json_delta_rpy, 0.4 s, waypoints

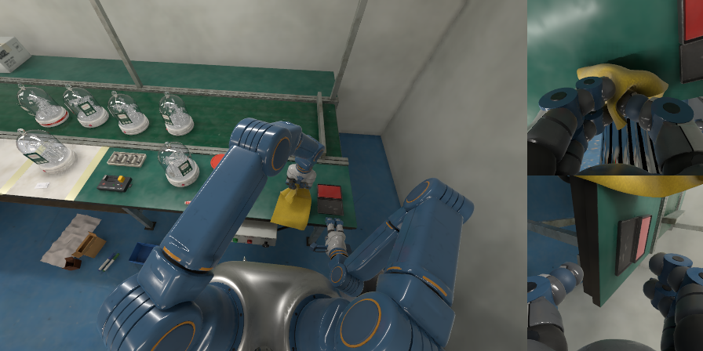R 350 -220 58, 85 0 -53, 53 -1 85, 60, tips 0 -42 116, 15 41 117, -15 41 117. L 516 -87 116, 1 4 -100, -26 -97 -4, 0, tips 0 12 112, 15 -9 115, -16 -12 115. Camera 51 7 849, 56 6 -83, 10 -99 0

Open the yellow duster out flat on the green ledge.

{"right": {"position": {"x": 0.0, "y": 0.3, "z": -0.1}, "grip": 0.53, "thumb": {"thumb_x": 0.0, "thumb_y": 0.5, "thumb_z": 0.3}, "index": {"index_x": 0.0, "index_y": 0.4, "index_z": 0.0}, "middle": {"middle_x": 0.0, "middle_y": 0.3, "middle_z": 0.2}}, "left": {"position": {"x": 2.6, "y": -0.7, "z": 0.8}, "rotation": {"roll": 0.0, "pitch": -0.1, "yaw": 0.0}, "thumb": {"thumb_x": 0.0, "thumb_y": -2.0, "thumb_z": -1.1}, "index": {"index_x": -0.1, "index_y": 1.2, "index_z": -0.4}, "middle": {"middle_x": 0.5, "middle_y": 1.4, "middle_z": -1.0}}}
